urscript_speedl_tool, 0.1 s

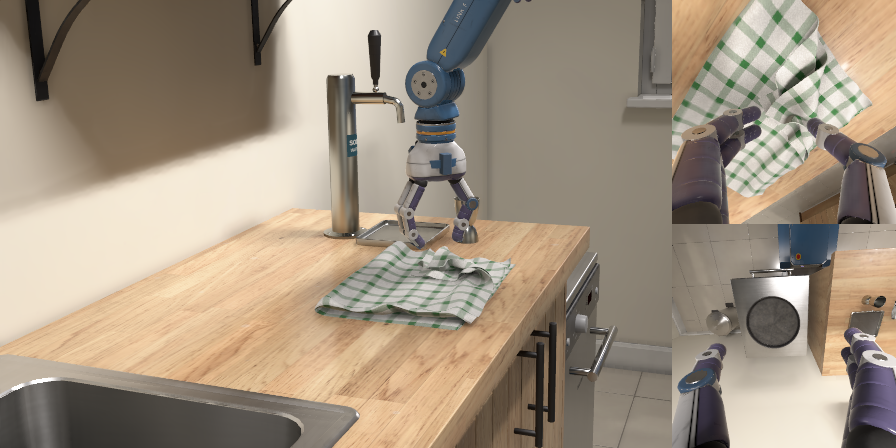R 375 6 1960, 0 100 0, -41 0 -91, 126, tips 0 -75 146, 12 74 147, -12 74 147. L 143 361 1405, 0 100 0, 95 0 31, 50, tips 0 34 145, 12 -33 146, -12 -33 146. Camera 1340, -1 23 97, 100 4 0

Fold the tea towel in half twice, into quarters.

speedl(in_tool([0.000, 0.000, 0.000, 0.00, 0.00, 0.00]), a=5) # right
rq_move(0) # right
set_thumb([0.000, 0.000, 0.000]) # right
set_index([0.000, 0.000, 0.000]) # right
set_middle([0.000, 0.000, 0.000]) # right
speedl(in_tool([-0.001, -0.005, -0.002, 0.00, 0.00, 0.00]), a=5) # left
rq_move(152) # left
set_thumb([0.000, 0.000, 0.000]) # left
set_index([0.000, 0.000, 0.000]) # left
set_middle([0.000, 0.000, 0.000]) # left
